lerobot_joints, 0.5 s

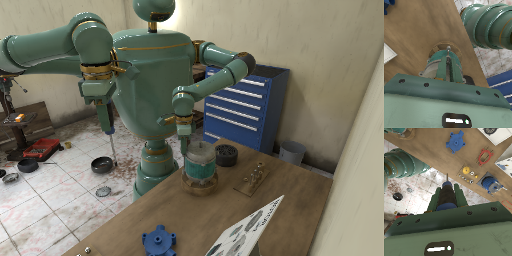R joints 119 63 -96 105 150 -127 28, 425 -332 413, 0 0 -100, 87 -49 0, 29. L joints 95 3 -108 102 111 -85 6, 348 -49 187, 1 -1 -100, -88 47 -2, 10. Torso joints 407. Base. Camera 971 -456 676, -72 52 -47, 58 82 1
{"right_j1.pos": 118.7, "right_j2.pos": 62.7, "right_j3.pos": -96.4, "right_j4.pos": 105.3, "right_j5.pos": 150.3, "right_j6.pos": -127.0, "right_j7.pos": 28.3, "right_grip.pos": 26, "left_j1.pos": 95.3, "left_j2.pos": 2.7, "left_j3.pos": -108.1, "left_j4.pos": 101.6, "left_j5.pos": 111.1, "left_j6.pos": -84.7, "left_j7.pos": 5.7, "left_grip.pos": 9, "t1.pos": 407.0, "forward.pos": 0.0, "left.pos": 0.0, "turn_left.pos": 0.0}

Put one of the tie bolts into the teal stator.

{"right_j1.pos": 118.7, "right_j2.pos": 62.6, "right_j3.pos": -96.4, "right_j4.pos": 105.2, "right_j5.pos": 150.3, "right_j6.pos": -127.1, "right_j7.pos": 28.3, "right_grip.pos": 17, "left_j1.pos": 94.4, "left_j2.pos": 3.0, "left_j3.pos": -108.3, "left_j4.pos": 101.5, "left_j5.pos": 109.8, "left_j6.pos": -84.0, "left_j7.pos": 4.9, "left_grip.pos": 0, "t1.pos": 407.0, "forward.pos": 0.0, "left.pos": 0.0, "turn_left.pos": 0.0}
